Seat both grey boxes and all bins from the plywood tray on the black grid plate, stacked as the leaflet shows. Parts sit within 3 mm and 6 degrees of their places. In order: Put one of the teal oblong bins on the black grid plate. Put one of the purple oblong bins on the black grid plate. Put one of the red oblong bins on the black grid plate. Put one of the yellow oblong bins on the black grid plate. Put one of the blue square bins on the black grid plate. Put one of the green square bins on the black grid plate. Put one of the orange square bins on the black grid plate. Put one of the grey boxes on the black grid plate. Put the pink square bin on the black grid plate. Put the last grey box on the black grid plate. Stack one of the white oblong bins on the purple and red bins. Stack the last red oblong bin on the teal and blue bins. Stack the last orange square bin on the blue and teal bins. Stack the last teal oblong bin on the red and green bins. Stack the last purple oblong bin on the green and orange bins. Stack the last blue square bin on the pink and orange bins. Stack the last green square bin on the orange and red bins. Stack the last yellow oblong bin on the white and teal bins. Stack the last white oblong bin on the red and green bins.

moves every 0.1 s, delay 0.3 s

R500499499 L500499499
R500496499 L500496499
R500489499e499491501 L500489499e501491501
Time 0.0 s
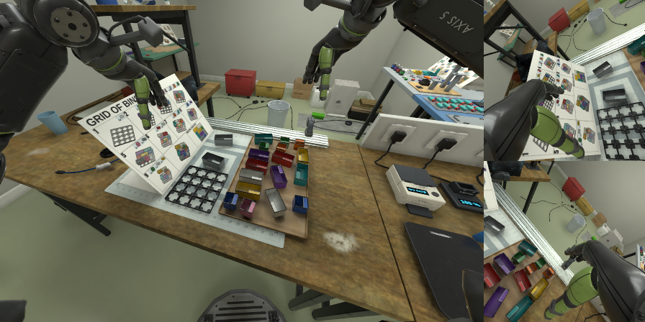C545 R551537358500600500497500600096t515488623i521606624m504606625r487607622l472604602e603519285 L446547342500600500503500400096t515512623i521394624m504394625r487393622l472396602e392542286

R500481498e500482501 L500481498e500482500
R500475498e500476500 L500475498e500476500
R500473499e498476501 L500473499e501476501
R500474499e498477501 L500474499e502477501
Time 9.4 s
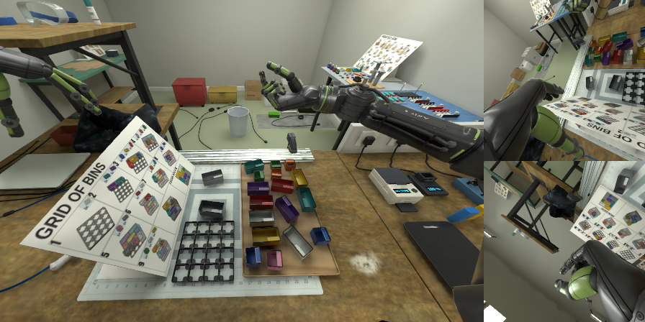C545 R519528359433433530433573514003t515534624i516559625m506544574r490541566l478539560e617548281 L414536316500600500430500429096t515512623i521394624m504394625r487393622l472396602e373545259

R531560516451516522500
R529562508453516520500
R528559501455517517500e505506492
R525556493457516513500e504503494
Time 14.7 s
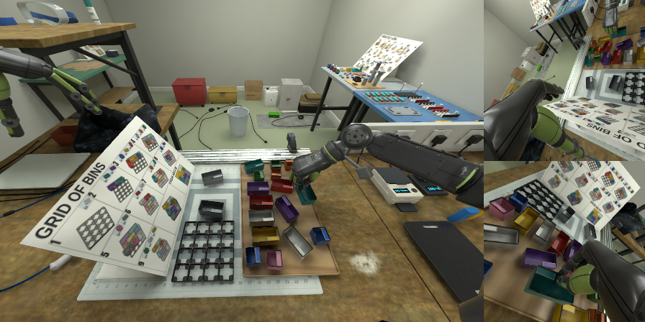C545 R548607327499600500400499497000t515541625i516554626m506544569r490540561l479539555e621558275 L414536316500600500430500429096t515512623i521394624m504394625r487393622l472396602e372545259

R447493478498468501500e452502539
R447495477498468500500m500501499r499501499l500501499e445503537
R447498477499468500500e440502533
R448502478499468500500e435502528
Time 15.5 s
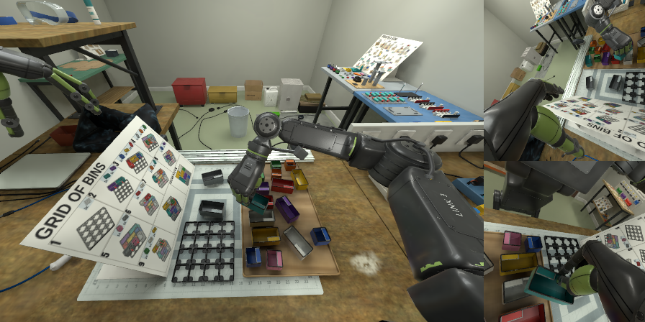C545 R503602309501600496445497416000t515541625i516553626m506545564r490542557l478541552e582558305 L414536316500600500430500429096t515512623i521394624m504394625r487393622l472396602e373545259

R481528490500486501500
R491527494500493501500
R498521497
R502513499501499500500
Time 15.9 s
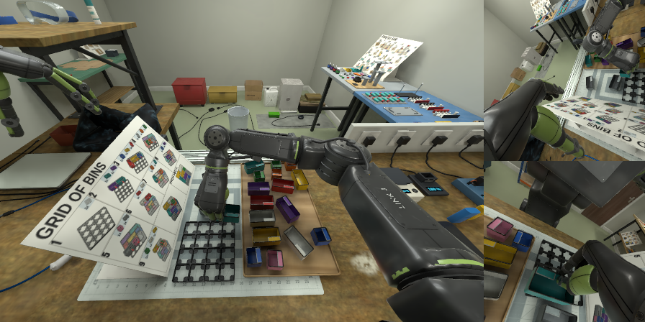C545 R485609302503600495481496402000t515541624i516553626m506545564r490542557l478541552e556562309 L414537316500600500430500429096t515512623i521394624m504394625r487393622l472396602e374545259

hold
hold
hold
hold
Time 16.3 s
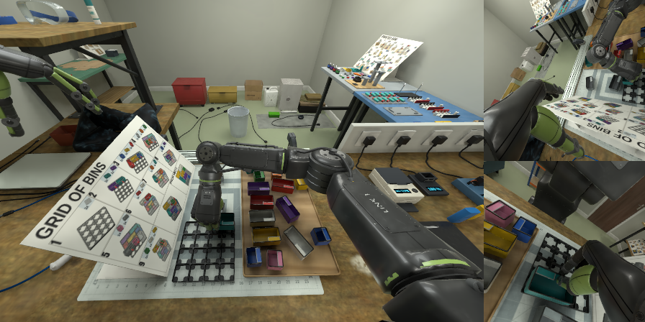C545 R482619301503600495488496401000t515541624i516553626m506545564r490542557l478541552e551567308 L414536316500600500430500429096t515512623i521394624m504394625r487393622l472396602e373545259

R500501498500500499500
R500503497500500498500
R500503497
R501502498
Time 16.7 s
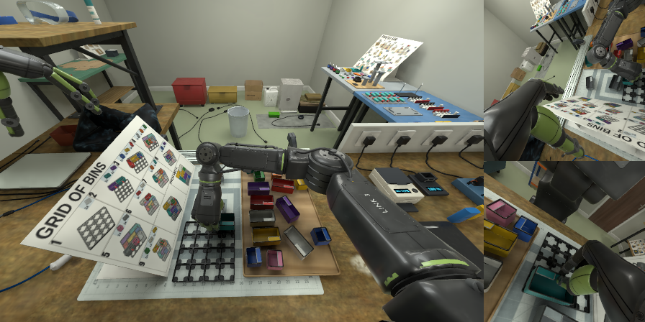C545 R482619301503600496488496401000t515541624i516553626m506545564r490542557l478541552e551567308 L414536316500600500430500429096t515512623i521394624m504394625r487393622l472396602e373545259

R501504498
R501505498
R501503499
hold
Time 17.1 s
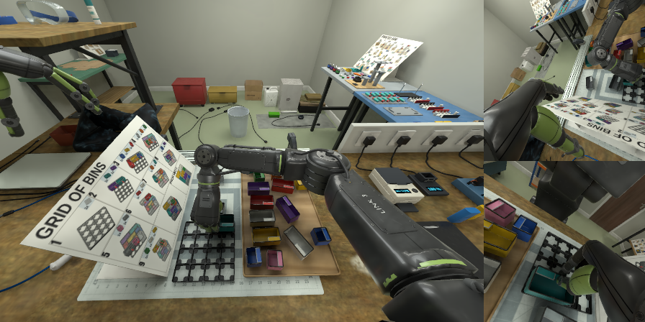C545 R482620300505600496488496401000t515541624i516553626m506545564r490542557l478541552e550568308 L414536316500600500430500429096t515512623i521394624m504394625r487393622l472396602e373545259

hold
hold
R501495499
R502492498
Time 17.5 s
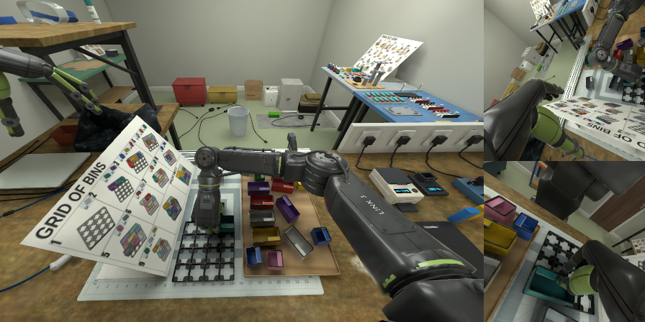C545 R482622300505600496488496401000t515541624i516553626m506545564r490542557l478541552e550569308 L414536316500600500430500429096t515512623i521394624m504394625r487393622l472396602e373545259

hold
hold
hold
R501501499
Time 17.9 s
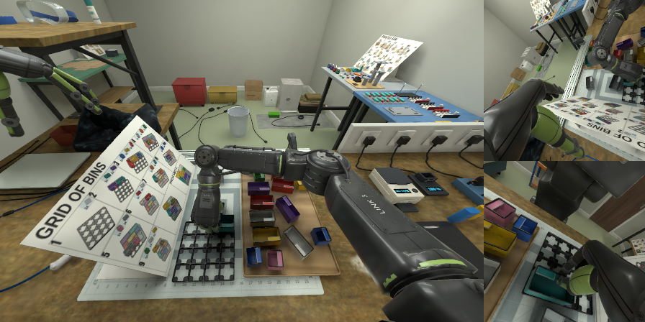C545 R482620300505600496488496401000t515541624i516553626m506545564r490542557l478541552e550568308 L414536316500600500430500429096t515512623i521394624m504394625r487393622l472396602e373545259

R501503498
R501505498
R502503498
hold
hold
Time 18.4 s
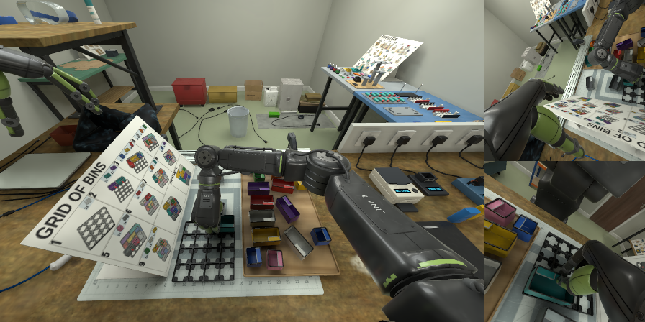C545 R482621300505600496488496401000t515541624i516553626m506545564r490542557l478541552e550568308 L414536316500600500430500429096t515512623i521394624m504394625r487393622l472396602e373545259

hold
R501500499
hold
R501500499
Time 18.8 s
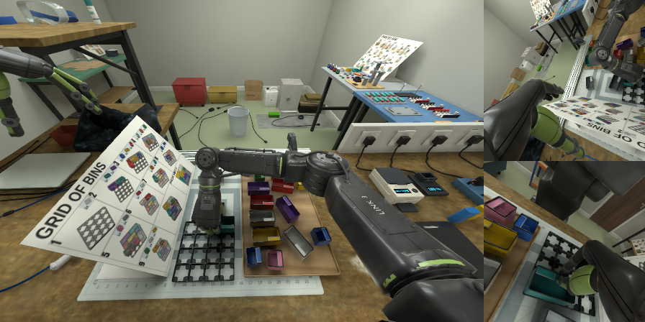C545 R482622299505600496488496401000t515541624i516553626m506545564r490542557l478541552e551569308 L414536316500600500430500429096t515512623i521394624m504394625r487393622l472396602e373545259

hold
hold
Rt501504499i501496499
R501498499t501500500i500499500
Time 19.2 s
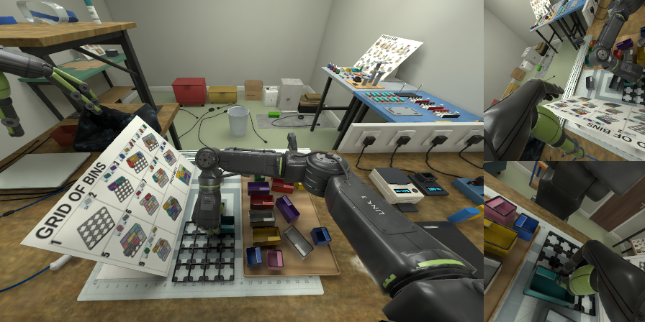C545 R482622299505600496488496401000t515541624i516553626m506545564r490542557l478541552e551569308 L414536316500600500430500429096t515512623i521394624m504394625r487393622l472396602e373545259

R501497499t500498500i500502500e498495501
R502497499t500496500i499504500
Rt500493499i499508499m500499502r500500502l500500502
R501497499i499506499m500501504l500499504
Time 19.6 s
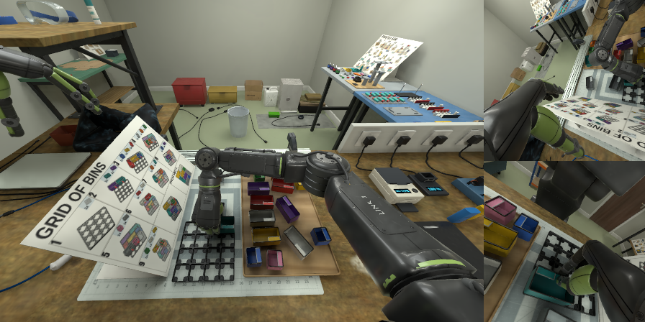C545 R482622299505600496488496401000t515540625i516554626m506545564r490542557l478541552e551569308 L414536316500600500430500429096t515512623i521394624m504394625r487393622l472396602e373545259

R500493499t500496500m500499506r500499506
R500489500t500499500i500501500m500500504l501498504
R501486499r500500503
R502484499500501500500m500500502r500500502l501499503
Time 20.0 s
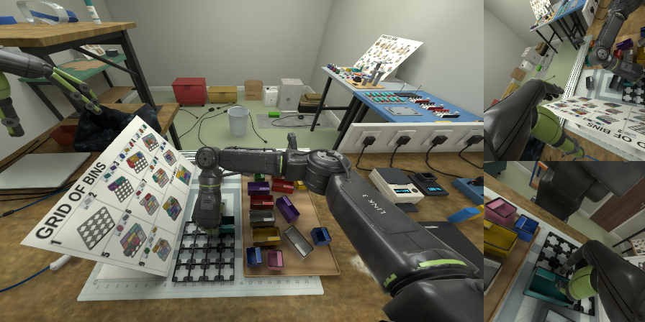C545 R483621299505600496488496401004t515533624i516560625m506545567r490542559l478541555e551568308 L414536316500600500430500429096t515512623i521394624m504394625r487393622l472396602e373545259

R509483501500505499500m500500502r500500502
R518484504499509498500m500500502
R528487509498514498500m500500502
R538490512497519497500m500500502r500499501e544495498
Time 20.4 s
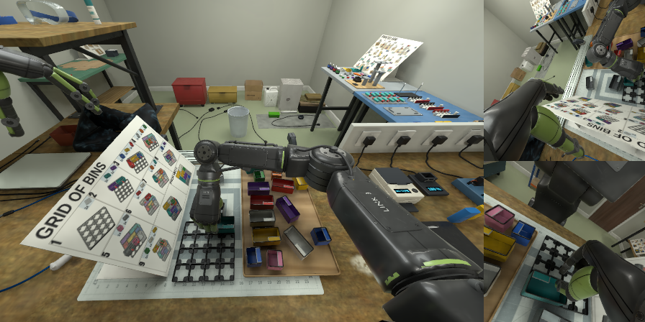C545 R483615300505600496487496401004t515533624i516561625m506544571r490541564l479539558e551566309 L414536316500600500430500429096t515512623i521394624m504394625r487393622l472396602e373545259

R548494515496525496500e554494494
R556499518496530495500m500500501
R559501519495531495500
R559501520494531496500
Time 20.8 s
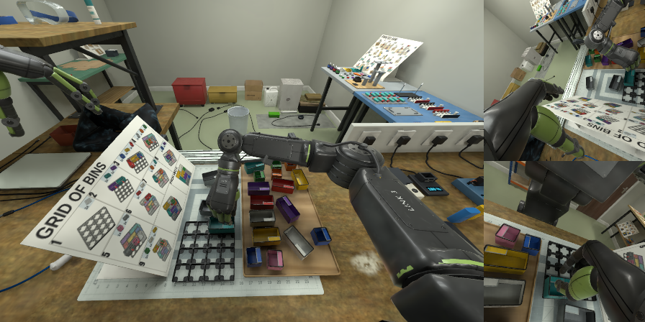C545 R496610304507599491463494407004t515533624i516561625m506544573r490540566l479539559e565563309 L414536316500600500430500429096t515512623i521394624m504394625r487393622l472396602e373545259

R558502520494531497500e554499472
R555502519494531498500e547498471
R550504516494527498500e538500472
R543506513495522499500e528500477
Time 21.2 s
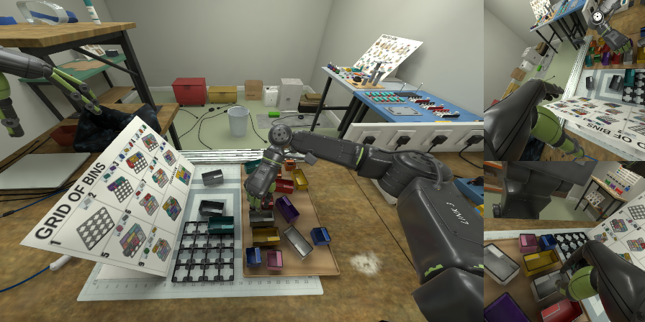C545 R521611312507598479425491434004t515533624i516561625m506544574r490540566l479539559e592563300 L414536316500600500430500429096t515512623i521394624m504394625r487393622l472396602e373545259

R533506510497516500500
R523504506498511500500
R512502503499506500500
hold
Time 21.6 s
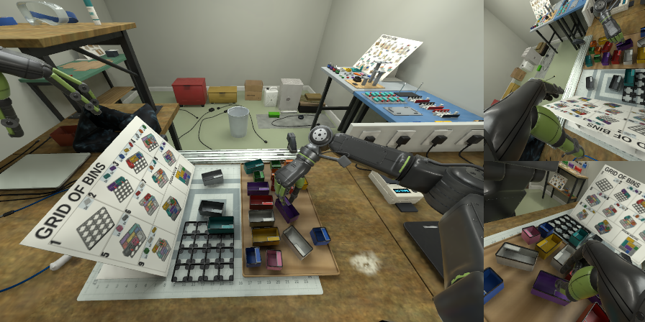C545 R541613319499595470406489468004t515533624i516561625m506544574r490540566l479539559e609563288 L414536316500600500430500429096t515512623i521394624m504394625r487393622l472396602e372545259

R500499499
hold
R501500498
R502504497
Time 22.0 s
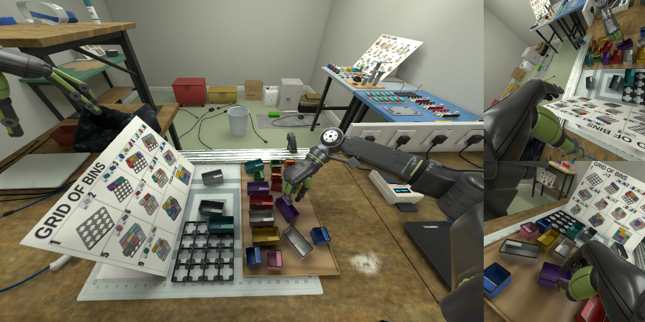C545 R545614320496595469404488475004t515533624i516561625m506544574r490540566l479539559e613563284 L414536316500600500430500429096t515512623i521394624m504394625r487393622l472396602e373545259

R503509497500500499500
R503512497
R502512498
R502510498
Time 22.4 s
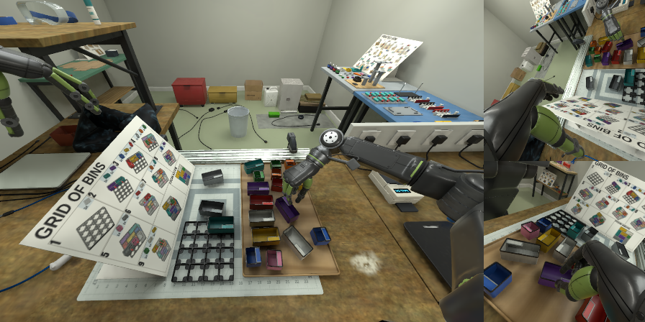C545 R545616319496595469404488475004t515533624i516561625m506544574r490540566l479539559e613563284 L414536316500600500430500429096t515512623i521394624m504394625r487393622l472396602e373545259

R501508498
hold
hold
hold
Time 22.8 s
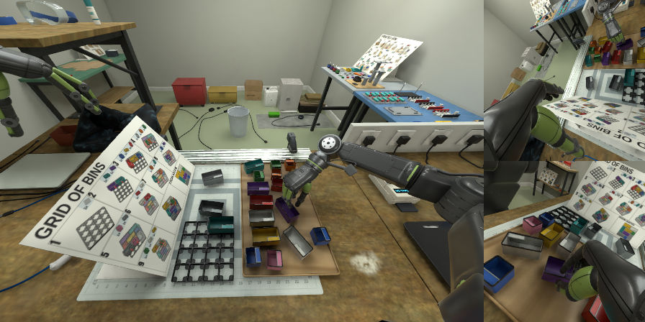C545 R546621319497595469404489475004t515533624i516561625m506544574r490540566l479539559e613565284 L414536316500600500430500429096t515512623i521394624m504394625r487393622l472396602e373545259

Rt500504500i500496500
hold
Rt500504500i500495500
Rt500504500i501495500
Ri501495500
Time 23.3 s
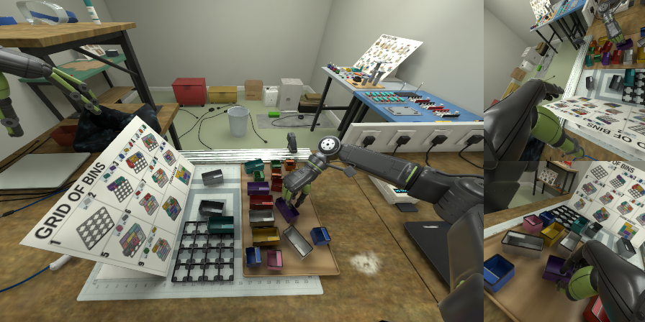C545 R546621319497595469404489475001t515535624i516559625m506544574r490540566l479539559e613566284 L414536316500600500430500429096t515512623i521394624m504394625r487393622l472396602e373545259

Rt500504500i501495500
R501496499t500504500i500498500
R501490499t500503499i500496498
R501481499t501506498i501492497m500500497r500500497l500500498
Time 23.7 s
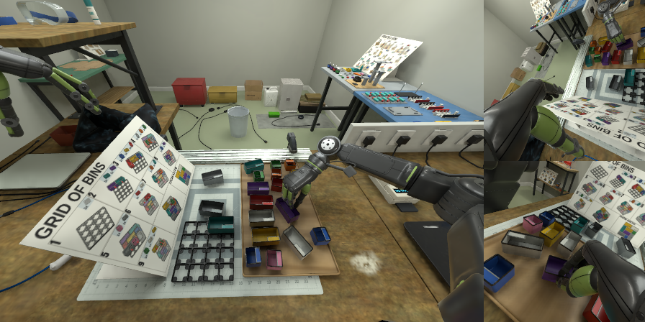C545 R546621319497595469404489475000t515539624i517554626m506544574r490540566l479539559e613566284 L414536316500600500430500429096t515512623i521394624m504394625r487393622l472396602e373545259

R501473498t501507497l501500497
R496468497500503501500t501512497i501493498m500500497r500500497e503486500
R485466496500510500500t501511497i501495498m500500497r500500497l501501497
R472467493500519500500m500500497r500500497
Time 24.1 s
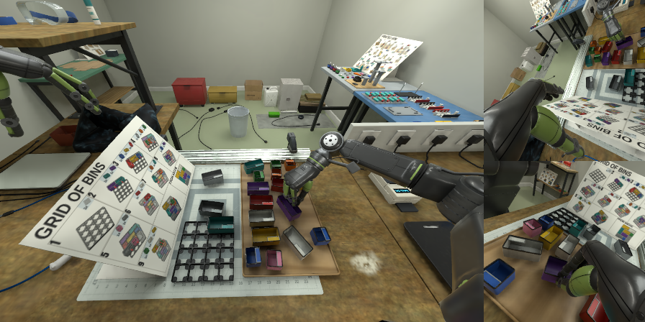C545 R546616319497595469404489475000t515538625i517550625m506544572r490540565l479539558e613565283 L414536316500600500430500429096t515512623i521394624m504394625r487393622l472396602e373545259

R460470489500527500500
R454474487501532500500t501509497i501491497m500500497r500501497l500500498
R452477486501533500500e505482496
R455480487501531501500e498476502
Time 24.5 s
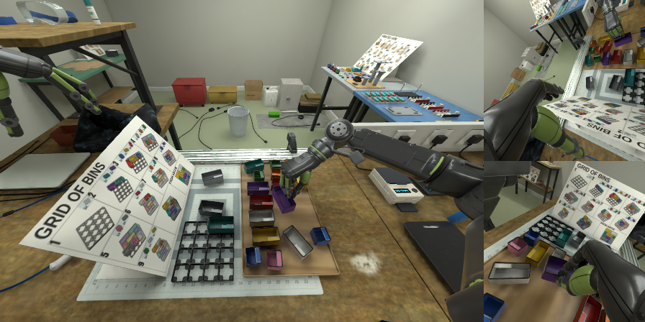C545 R537602317491595470401489495000t515540625i517552626m506544569r490540561l479540555e616559281 L414536316500600500430500429096t515512623i521394624m504394625r487393622l472396602e373545259

R460482489501527501500m500501498r500501499l500501499e493474508
R464484489501524501500
R466486490501523501500
R467488490500523501500r500501499e478488521
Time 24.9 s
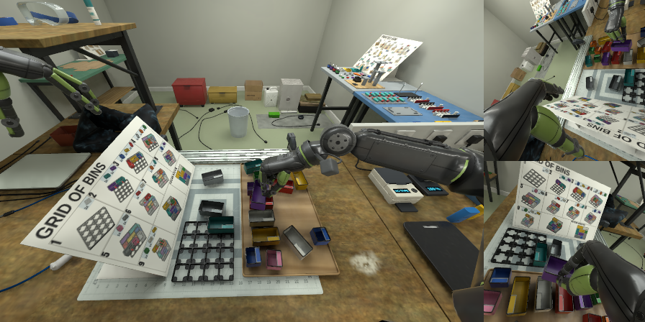C545 R517593312480596478409490539000t515540624i516552626m506544566r490541559l479540553e617551280 L414536316500600500430500429096t515512623i521394624m504394625r487393622l472396602e373545259

R467489490500523500500e472498527
R463489489500525500500e458504535
R457487488501530500500e437498542
R452488487501533500500e416489542
